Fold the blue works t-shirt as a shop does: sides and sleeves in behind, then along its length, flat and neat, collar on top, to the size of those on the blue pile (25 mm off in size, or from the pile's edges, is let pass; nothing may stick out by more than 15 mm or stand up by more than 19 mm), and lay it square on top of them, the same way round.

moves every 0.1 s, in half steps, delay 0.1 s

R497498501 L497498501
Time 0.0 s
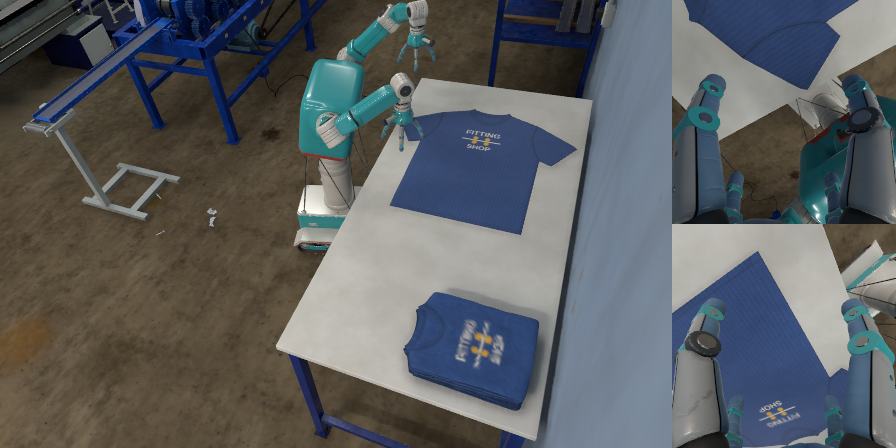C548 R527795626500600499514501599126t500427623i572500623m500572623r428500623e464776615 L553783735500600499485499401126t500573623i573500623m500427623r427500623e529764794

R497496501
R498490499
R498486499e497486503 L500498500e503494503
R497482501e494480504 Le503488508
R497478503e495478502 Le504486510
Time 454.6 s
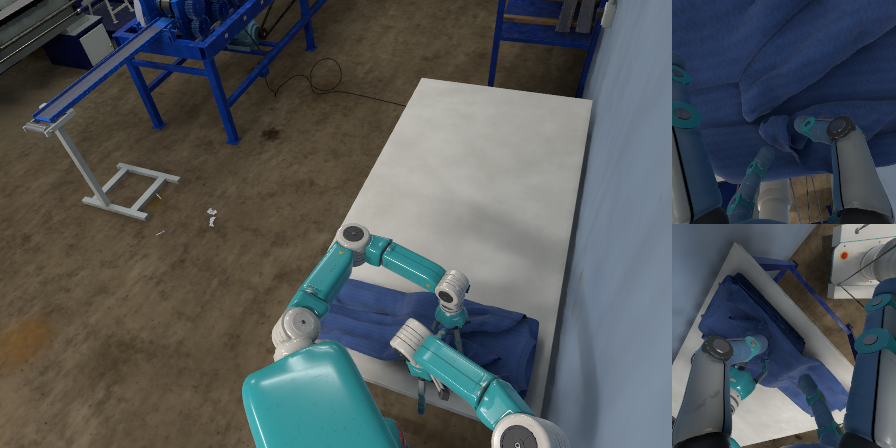C548 R524777383525596515411517542045t500471623i593500611m500529623r404500609e551708317 L545827438504600499598497519031t500522623i596500608m500478623r408500612e480766473

L498508499500484500500
L498506499500490500500
L498506499
L498508499
L498508499
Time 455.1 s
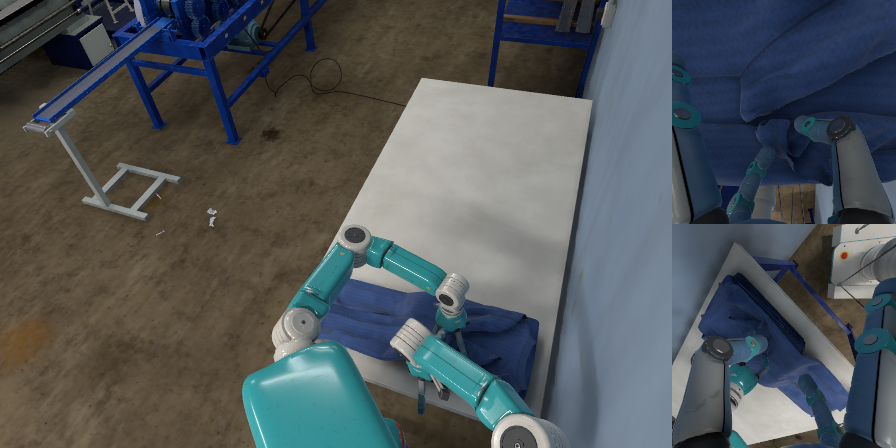C548 R524777383525596515411517542045t500471623i593500611m500529623r404500609e551708317 L545830438503600499595498530031t500522623i596500608m500478623r408500612e481767473

L498508499
L498506499
L498508499
L499508497
L498508499
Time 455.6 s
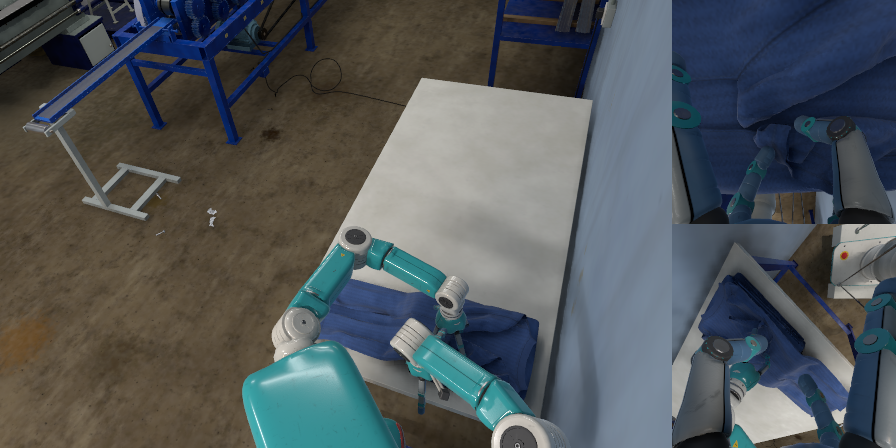C548 R524777383525596515411517542045t500471623i593500611m500529623r404500609e551708317 L545833438503600499595498530031t500522623i596500608m500478623r408500612e481769473

L500506500
L500502500
hold
hold
Lt500496500m500503500
Lt500495500m500504500
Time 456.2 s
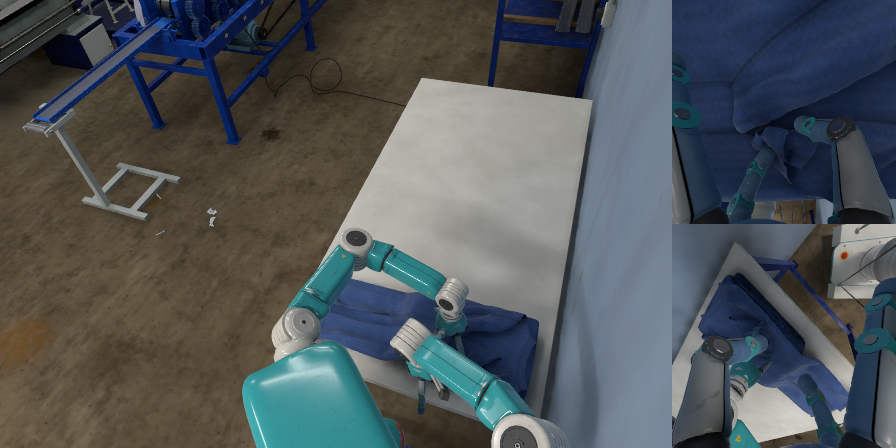C548 R524777383525596515411517542045t500471623i593500611m500529623r404500609e551708317 L545835438503600499595498530031t500522623i596500608m500478623r408500612e481770472

Lt500495500
Lt500495500m500504500
Lt500495500m500504500
Lt500495500m500504500
Lt500495500m500504500
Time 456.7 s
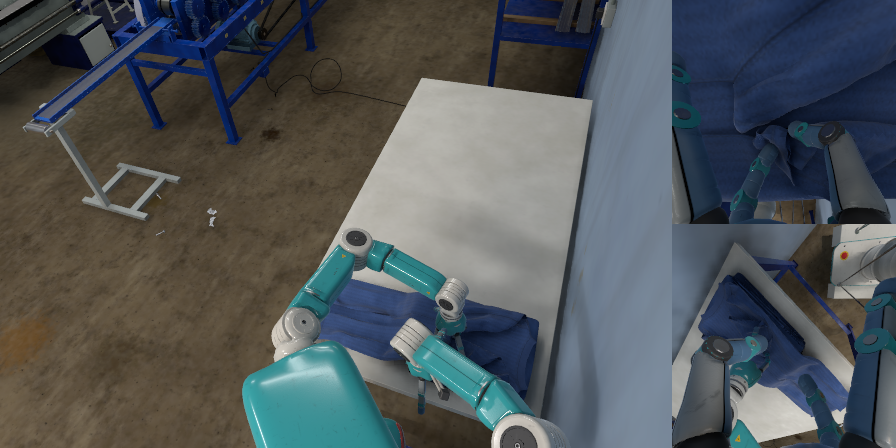C548 R524777383525596515411517542045t500471623i593500611m500529623r404500609e551708317 L545835438503600499595498530017t500514623i596500608m500484623r408500612e481770472

Lt500495500m500504500
Lt500495500m500505500
Lt500495500m500505500
Lt500495500m500505500
Lt500494500m500505500
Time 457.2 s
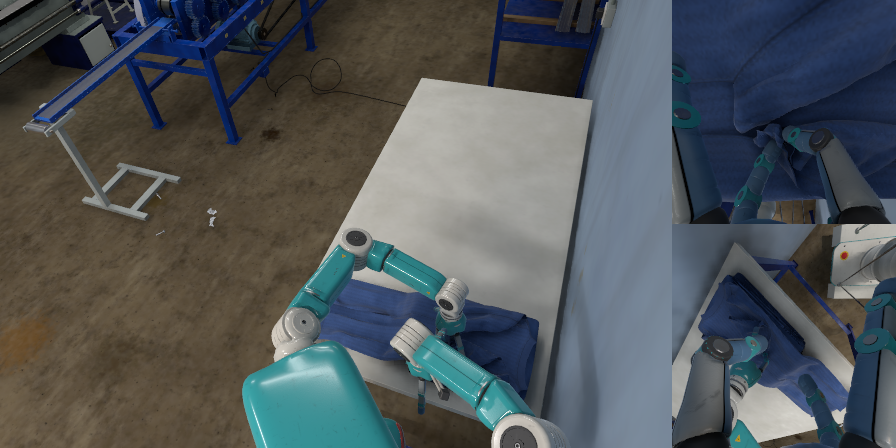C548 R524777383525596515411517542045t500471623i593500611m500529623r404500609e551708317 L545835438503600499595498530004t500507624i596500608m500489623r408500612e481770472

Lt500494500m500506500
Lt500494499m500507499
Lm500509501
Lt500494497m500510499
Lt500490495i498500502m500513492r497500497
